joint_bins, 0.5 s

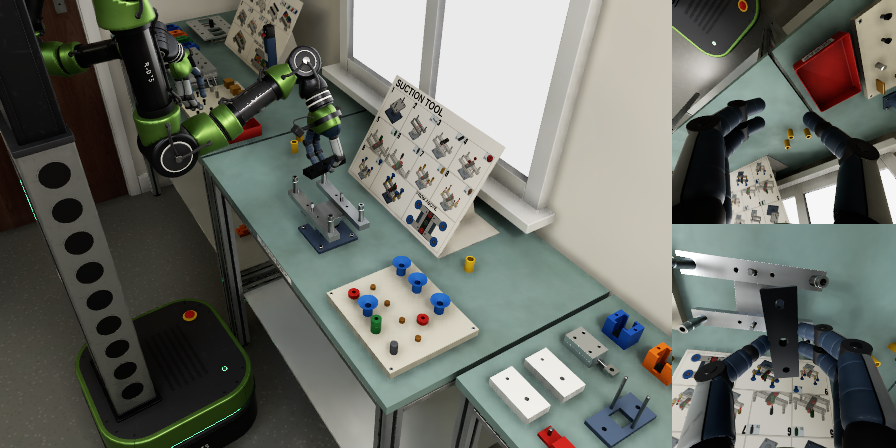R joints 0 -3 116 -40 -102 -110, 439 -287 177, 0 1 -100, -14 99 1, 26, tips 0 -22 144, 12 21 146, -12 21 146. L joints -36 -34 137 -46 -83 -97, 319 165 188, 26 -6 -96, 68 72 14, 42, tips 0 30 145, 12 -29 146, -12 -29 146. Torso joints 763. Base. Camera -212 -1302 970, 43 64 -63, 83 -56 -1

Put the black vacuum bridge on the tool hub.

144 123 111 129 139 149 23 128 128 128 128 128 128 128 128 128 128 128 128 128 128 128 85 128 128 128 128 128 128 128 128 128 128 128 128 128
